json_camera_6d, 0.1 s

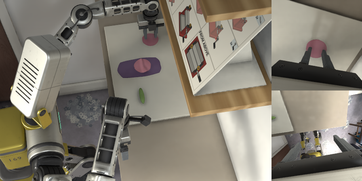R -48 167 1353, 3 56 83, 23 80 -55, 110. L 67 -249 1850, 3 56 83, 99 -15 7, 34. Base. Camera 2274, -3 -56 -83
{"right": {"position": [-0.048, 0.167, 1.353], "rotation": [0.972, -0.208, 0.107, 0.232, 0.802, -0.550], "gripper": 0.110}, "left": {"position": [0.067, -0.249, 1.850], "rotation": [-0.165, -0.816, 0.554, 0.986, -0.152, 0.070], "gripper": 0.034}, "base": [0.000, 0.000, 0.000]}

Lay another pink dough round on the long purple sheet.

{"right": {"position": [-0.048, 0.167, 1.353], "rotation": [0.972, -0.208, 0.107, 0.232, 0.802, -0.550], "gripper": 0.110}, "left": {"position": [0.067, -0.246, 1.852], "rotation": [-0.165, -0.816, 0.554, 0.986, -0.152, 0.070], "gripper": 0.034}, "base": [0.000, 0.000, 0.000]}
